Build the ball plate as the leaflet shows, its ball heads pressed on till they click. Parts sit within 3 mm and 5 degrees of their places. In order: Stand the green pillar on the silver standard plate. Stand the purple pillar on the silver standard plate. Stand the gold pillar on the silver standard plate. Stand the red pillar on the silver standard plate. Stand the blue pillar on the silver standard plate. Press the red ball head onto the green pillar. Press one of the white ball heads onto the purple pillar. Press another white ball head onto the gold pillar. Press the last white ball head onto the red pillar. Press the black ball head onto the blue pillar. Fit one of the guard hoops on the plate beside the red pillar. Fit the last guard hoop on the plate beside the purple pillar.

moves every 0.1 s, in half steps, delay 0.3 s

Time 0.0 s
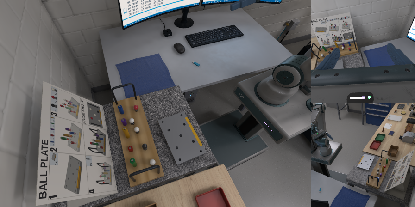C558 R563569404407536490489500599110e674545343

hold
R498500501
R490502501502500499500
R478504502504500499500
R463508502506500498500
R448512500508500498500
R435516498510500497500
R422520495512500499500
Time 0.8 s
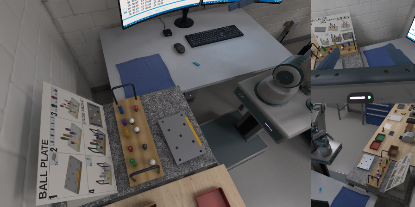C558 R560570405408537490489499599110e672544345

R409524488514500498500
R400530478514498498500
R395532467514498498500e444482553
R392536456515498500500e439486555
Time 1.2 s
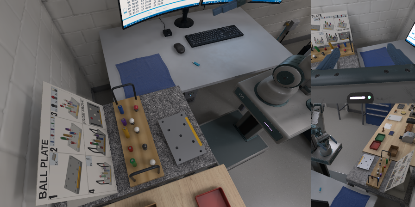C558 R545574404408539493489491599110e665540354

R390540442513498501500e434488560
R394544426510496499500e429494566
R401544414508498500500
R412542402506498498500
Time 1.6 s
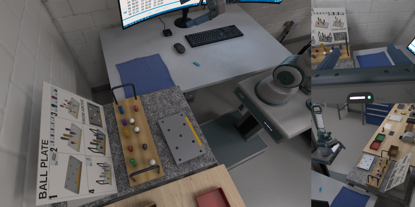C558 R522581396409541496487481597110e652536366

R424540393505498496500e418510565
R439534386503498495500e416516563
R455530386498500492500e417522561
R474524385495500491500e418528556
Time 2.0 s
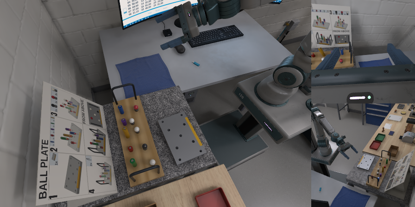C558 R501590378410543496485476596110e636537381

R488522391496500487500e420534554
R503516399495500483500e422538549
R514512411493500481500e425542544
R524506423492498479500e430544540
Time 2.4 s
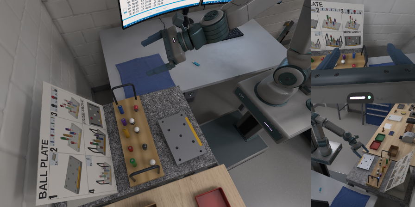C558 R493597354413548496483478596110e618543393

R532502435493496477500e435546535
R537500446493496475500e440546529
R538498456493496475500e445546526
R536494467495494476500e450544522
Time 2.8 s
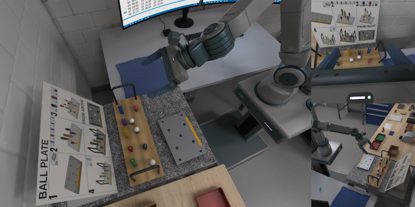C558 R496599336421561493480486597110e603552402

R535494476496494478500e457540518
R532494483496494480500e465536514
R528496488498494484500e470532511
R521496492498494486500e477526508
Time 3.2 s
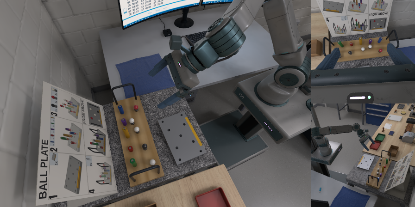C558 R504598327433573487474494596110e593561406

R515496496497496490500e483518505
R510498497498498494500
hold
hold
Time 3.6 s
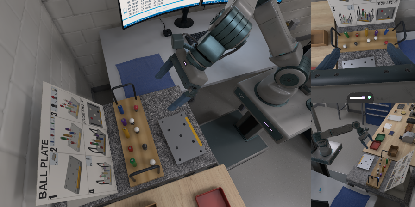C558 R509597324443580483470499595110e588567408

hold
R488520487500496500460
R475544470500492500460
R463566456498486501460
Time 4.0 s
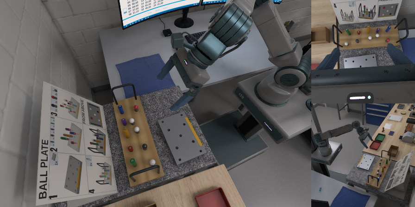C558 R510597324444581482470500595110e587567408

R459578449499484502462
R456582448499484502500e447554473
R455582444499484502500e446560470
R455584444498484501500
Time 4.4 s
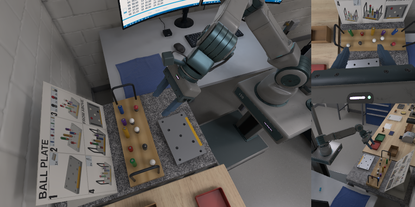C558 R503610316445581477461500592036e580574405

R456582446499482502500
R456582446499482502500
R456582446499484502500
R456582446499484502500
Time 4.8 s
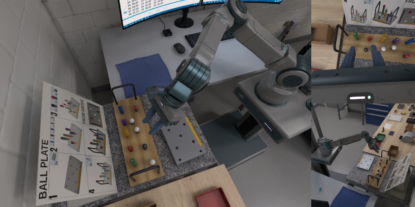C558 R494628304448580470450500587036e569586397

R459578449499484502500
R464564460499488502500
R473546470499490502500e482546472
R487522483e490528486
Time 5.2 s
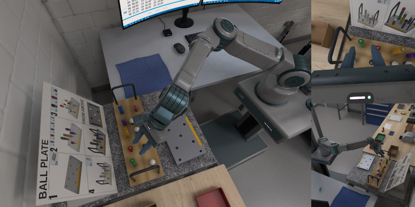C558 R484645293451579463440500580036e561599388

R496508495
R501498502500500500500
hold
hold
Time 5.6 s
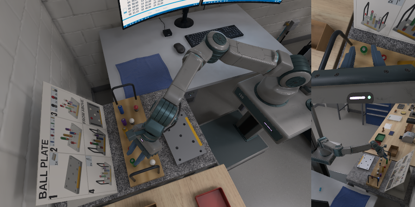C558 R481652289452579461437500577036e559605384

R495516497
R492534494
R492546492
R492544494
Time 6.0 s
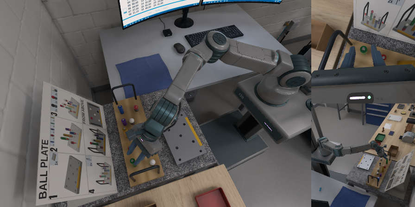C558 R481653289452579461437500577036e558606384

R495538495
R495530495
R497518497
hold
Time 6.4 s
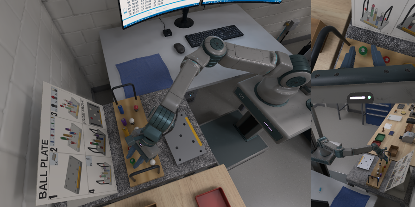C558 R479662288452579461437500577036e557610382

hold
R500500500500500500464
hold
hold
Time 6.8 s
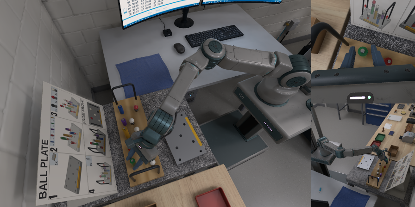C558 R479664287452579461437500577036e557612382

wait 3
R501490502
R501476502
R500462500
R505454503
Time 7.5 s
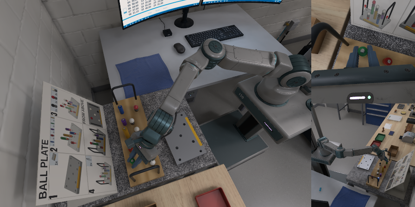C558 R478664287452579461437500577019e557611382

R525454516e508474527
R550460530500502500500
R573476538500506500500
R587492536500512500500
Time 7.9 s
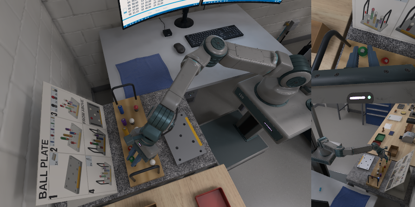C558 R481655288452579461437500577019e558607384

R595504534500514500500e527454553
R595508534499514498500
R593510534499512498500
R590510531500512500500e526464532
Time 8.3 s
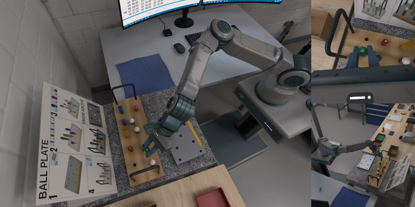C558 R498652296449578464442500582019e564596396

R574508525502510499500e521474523
R553506518501508498500
R528504511
R509500504
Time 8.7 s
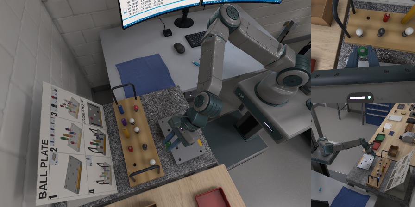C558 R516654302446578469450500586019e569589403

R500500500500500500500
R500500500
hold
R502502501
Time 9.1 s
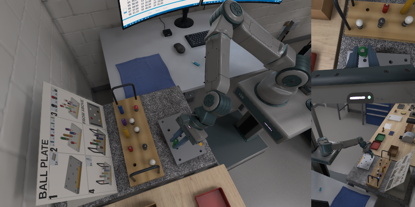C558 R519654303446579470451500587019e570588404

R510512506
R519524509
R517526510
R514522506
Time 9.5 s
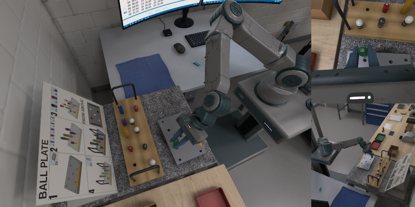C558 R520655304446579470451500587019e570588405

R507516504
R502514501
R500514500
R500518500
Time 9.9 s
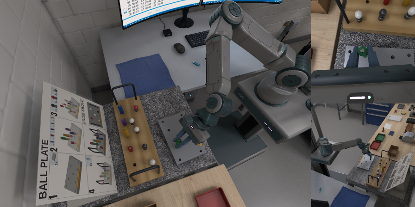C558 R523660305446579470451500587019e570589406

R500518500e490518501
R500518500e490518501
R500512500
hold
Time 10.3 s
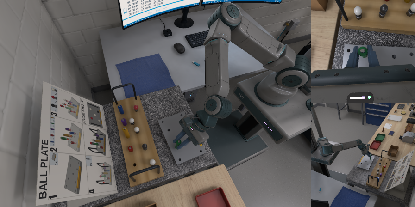C558 R523664305446579470451500587019e569591406

hold
R500504500500500500513
hold
hold
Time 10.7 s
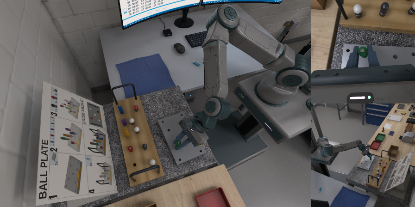C558 R523665305446579470451500587019e568592406

hold
R501486502
R500460500
R500432500
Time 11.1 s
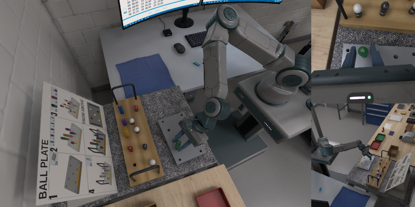C558 R523666305446579470451500587032e568593406

R500412500e527456507
R486408508500502500504e526464511
R464418519499504498500e522476512
R440448529499506498500e510494512
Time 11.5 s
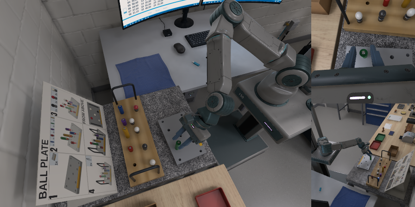C558 R523653305446579470451500587032e572585406

R422488539500512500500e496512507
R412518543500514500500e487524504
R411530544500514500500e482532503
R411534546500514500500e480536502
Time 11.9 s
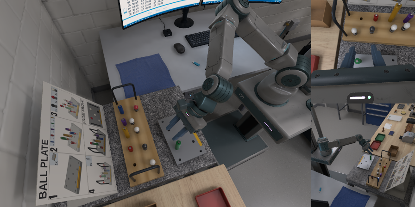C558 R512642311445579473456500590036e574583409

R413534545501514502500e481534497
R412534543501512502500e480536495
R412532543500512500500e479538491
R413532545500514500500e478540489
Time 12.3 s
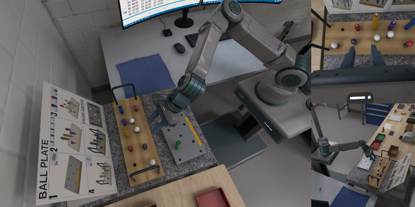C558 R493649321443579479465500594036e570591409

R415532545501514502500
R425530538501510502500
R442522529500508500500
R464512519500506500500
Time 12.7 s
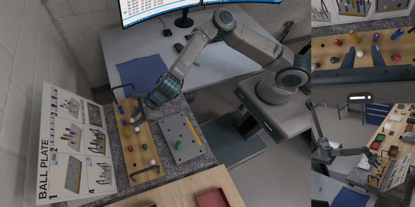C558 R475656331441579484474500597036e566599407

R486504508
hold
hold
hold
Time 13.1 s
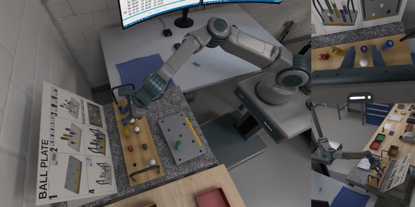C558 R466659335441579487478500598036e563603404

R496516499
R493534498
R491546496
R491544496
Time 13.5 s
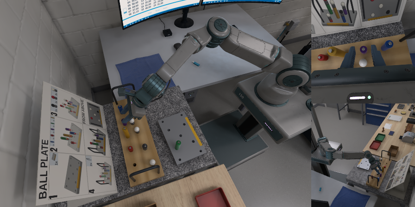C558 R466660335440579487478500598036e563604404

R491540498
R493532498
R496518499
hold
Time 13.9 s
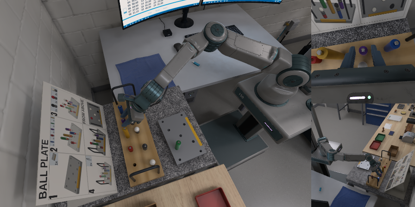C558 R464669335441579487478500598036e561608402

hold
R500498500500500500464
hold
hold
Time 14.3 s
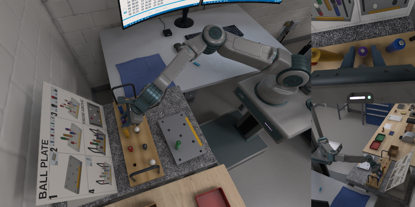C558 R463672335440579487478500598036e561610402

hold
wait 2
R500490500
R502478499e504496505
R502462499
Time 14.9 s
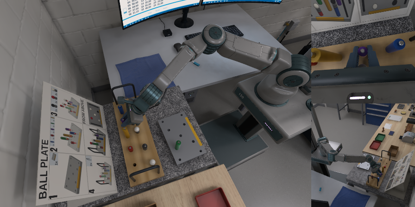C558 R463672335441579487478500598019e561610402

R502452501
R509434504
R522420504
R546418500
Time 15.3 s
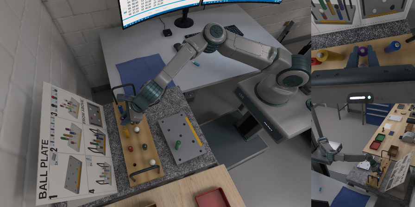C558 R463665335440579487478500598019e562607402

R569432493500498500500e532448533
R588472488500494500500
R596510481500490500500
R600536478500490500500
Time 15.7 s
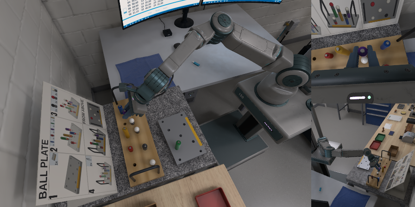C558 R472649334440579486478500597019e567596407

R601544476499490498500e518490528
R599546476499490498500e513496523
R593546478499490498500e509498516
R578538480e505498509
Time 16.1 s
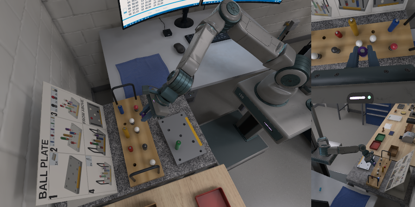C558 R493653330441579482471500596019e573591414

R558528486499496498500
R531514491
R510504497500498500500
hold
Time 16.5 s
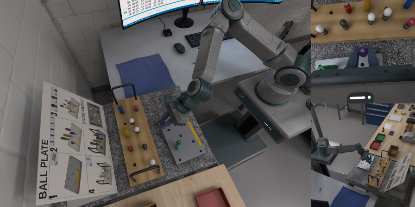C558 R510661325442579479466500594019e574590416

hold
R510512506
R519524509
R519528509
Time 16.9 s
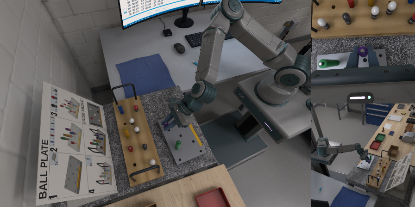C558 R511662325443579479466500594019e574590417

R514524504
R507516502
R504512501
R500514500
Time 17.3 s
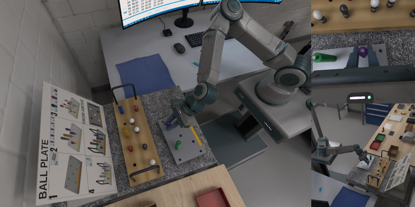C558 R515667327443579479466500594019e574592418

R499518498
R500520500e492518500
R500518500e492518502
R500512500
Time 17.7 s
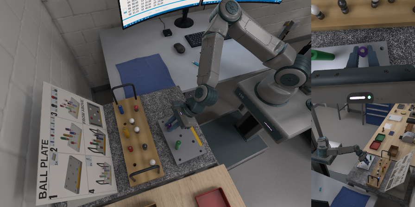C558 R515670327443579479466500594019e573594418

hold
hold
R500504500500500500513
hold
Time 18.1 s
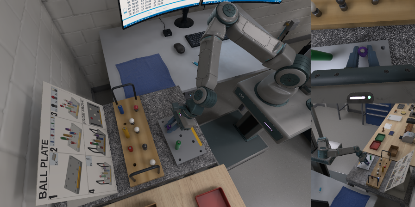C558 R515673327442579479466500594019e572596418

hold
hold
R496488499
R487466497
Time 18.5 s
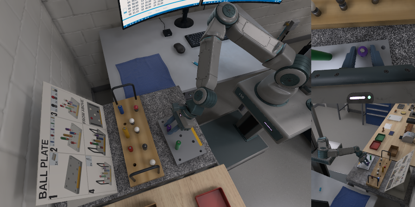C558 R515673327442579479466500594032e572596418

R467452495501500498504
R439452490501502498500e496488478
R419458485e486502471
R413460485500504500500e482506466
